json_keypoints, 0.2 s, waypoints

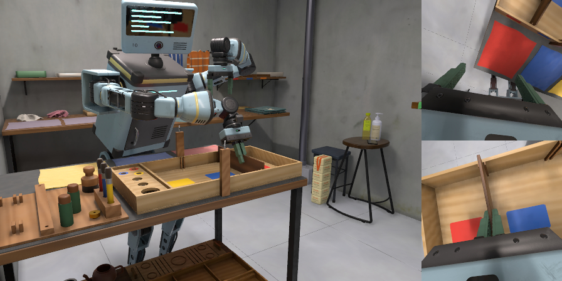R 668 -49 58, 48 -15 -86, -30 -95 -1, 6. L 379 164 282, 0 0 -100, -13 -99 0, 110. Base. Camera 1330 -958 377, -65 73 -21, 74 67 -1
{"right": {"points": [610.6, -31.1, 162.1, 672.2, -36.5, 58.5, 664.4, -61.1, 58.4]}, "left": {"points": [379.3, 164.2, 401.6, 370.8, 99.8, 281.6, 387.7, 228.7, 281.6]}, "base": [0.0, 0.0, 0.000]}

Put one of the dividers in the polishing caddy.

{"right": {"points": [610.6, -31.1, 160.2, 675.2, -27.2, 56.6, 661.5, -70.4, 56.4]}, "left": {"points": [379.7, 164.4, 401.6, 371.1, 99.9, 281.6, 388.0, 228.8, 281.6]}}
